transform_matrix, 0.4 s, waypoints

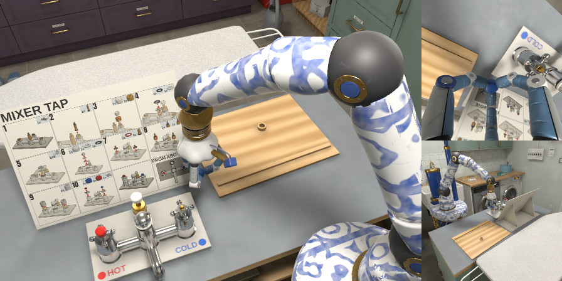R 428 274 121, 0 0 -100, 1 100 0, 17, tips 0 -17 131, 14 8 131, -14 8 131. Base. Camera -121 432 853, 64 -22 -73, -35 -94 -3
matrix: -1.000 0.014 0.005 0.428 0.014 1.000 -0.002 0.274 -0.005 -0.002 -1.000 0.121; gripper: 0.017; thumb: 0.000 -0.017 0.131; index: 0.014 0.008 0.131; middle: -0.014 0.008 0.131
base: 0.000 0.000 0.000

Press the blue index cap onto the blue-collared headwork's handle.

matrix: -1.000 0.014 -0.001 0.372 0.014 1.000 0.000 0.331 0.001 0.000 -1.000 0.127; gripper: 0.003; thumb: 0.000 -0.006 0.124; index: 0.000 -0.002 0.120; middle: 0.001 0.001 0.119
